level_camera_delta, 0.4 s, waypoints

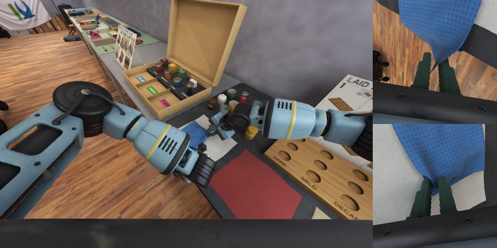R 113 498 377, -41 87 28, -55 -48 68, 13. L -54 493 224, -44 76 47, 48 64 -60, 14. Base. Head 0 49. Camera 1320, 0 75 66, 100 0 0

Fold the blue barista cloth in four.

R504492498500500500504 L504493497500500500499 B500500500
